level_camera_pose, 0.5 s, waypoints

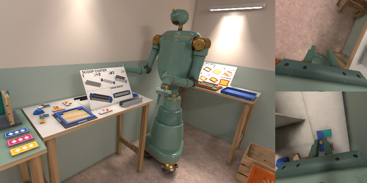R -152 487 1481, -18 97 -19, -71 0 70, 17. L 213 468 1139, -18 95 -24, -80 0 60, 40. Base. Camera 516, 2 32 95, 100 -8 0
R462622620482597481429500570017 L553617535482595476420500560040 B500500500

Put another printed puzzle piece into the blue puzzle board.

R462623620481597482429499570017
